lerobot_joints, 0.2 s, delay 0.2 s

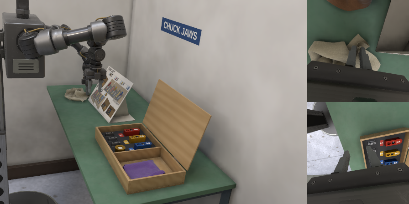R joints 111 22 -115 131 -65 4 -75, 399 -160 283, 0 0 -100, 100 1 0, 45. L joints 78 44 -122 73 -49 2 -60, 523 450 36, 1 1 -100, -4 -100 -1, 11. Torso joints 923. Base. Camera -77 -1770 880, 44 83 -35, 90 -43 12
{"right_j1.pos": 110.9, "right_j2.pos": 21.5, "right_j3.pos": -115.0, "right_j4.pos": 130.6, "right_j5.pos": -64.9, "right_j6.pos": 4.0, "right_j7.pos": -75.2, "right_grip.pos": 41, "left_j1.pos": 78.1, "left_j2.pos": 44.2, "left_j3.pos": -122.0, "left_j4.pos": 72.6, "left_j5.pos": -48.9, "left_j6.pos": 2.3, "left_j7.pos": -60.4, "left_grip.pos": 10, "t1.pos": 923.1, "forward.pos": 0.0, "left.pos": 0.0, "turn_left.pos": 0.0}

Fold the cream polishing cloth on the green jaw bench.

{"right_j1.pos": 110.9, "right_j2.pos": 21.5, "right_j3.pos": -115.0, "right_j4.pos": 130.6, "right_j5.pos": -64.9, "right_j6.pos": 4.0, "right_j7.pos": -75.2, "right_grip.pos": 41, "left_j1.pos": 78.2, "left_j2.pos": 44.3, "left_j3.pos": -122.0, "left_j4.pos": 72.7, "left_j5.pos": -48.9, "left_j6.pos": 2.3, "left_j7.pos": -60.5, "left_grip.pos": 2, "t1.pos": 923.1, "forward.pos": 0.0, "left.pos": 0.0, "turn_left.pos": 0.0}
